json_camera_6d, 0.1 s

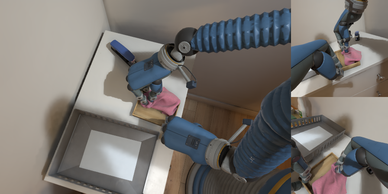R 3 6 821, 7 50 86, -100 4 5, 0, tips 26 59 199, 36 81 200, 11 72 101, -19 69 90. L 109 111 791, -12 1 99, 93 35 11, 0, tips 27 -62 197, 30 -88 200, 11 -72 102, -19 -69 90. Camera 817, 0 -31 -95
{"right": {"position": [0.003, 0.006, 0.821], "rotation": [0.013, 0.864, -0.503, -0.998, 0.045, 0.051], "gripper": 0.000, "thumb": [0.026, 0.059, 0.199], "index": [0.036, 0.081, 0.200], "middle": [0.011, 0.072, 0.101], "ring": [-0.019, 0.069, 0.090]}, "left": {"position": [0.109, 0.111, 0.791], "rotation": [0.351, -0.935, 0.056, 0.928, 0.355, 0.112], "gripper": 0.000, "thumb": [0.027, -0.062, 0.197], "index": [0.030, -0.088, 0.200], "middle": [0.011, -0.072, 0.102], "ring": [-0.019, -0.069, 0.090]}}

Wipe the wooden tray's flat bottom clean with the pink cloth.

{"right": {"position": [-0.005, 0.028, 0.816], "rotation": [0.015, 0.866, -0.499, -0.998, 0.043, 0.045], "gripper": 0.000, "thumb": [0.028, 0.086, 0.189], "index": [0.035, 0.058, 0.190], "middle": [0.011, 0.072, 0.101], "ring": [-0.019, 0.069, 0.090]}, "left": {"position": [0.110, 0.111, 0.791], "rotation": [0.351, -0.935, 0.056, 0.928, 0.355, 0.112], "gripper": 0.000, "thumb": [0.027, -0.069, 0.195], "index": [0.031, -0.080, 0.198], "middle": [0.011, -0.072, 0.101], "ring": [-0.019, -0.069, 0.090]}}
